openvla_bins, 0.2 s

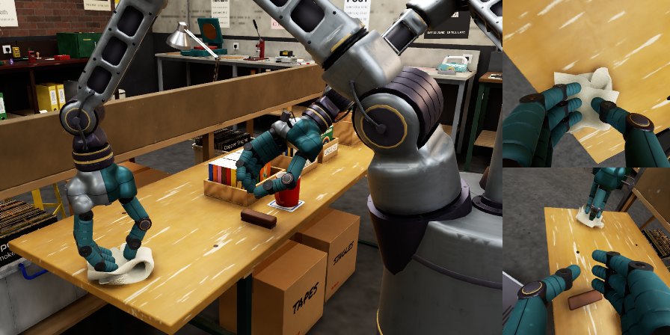R 11 45 1190, -69 72 -12, -62 -50 60, 25, tips 0 -28 232, 37 25 235, 0 25 234, -37 25 235. L -322 208 1044, 10 92 38, 88 -26 40, 20, tips 0 26 231, 37 -23 234, 0 -23 234, -37 -22 234. Camera 580, 1 -94 -33

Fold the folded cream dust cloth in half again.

128 128 128 128 128 128 31 128 128 128 128 128 128 128 128 128 128 128 128 126 128 127 127 120 126 26 128 128 128 128 128 128 128 128 128 128 128 128
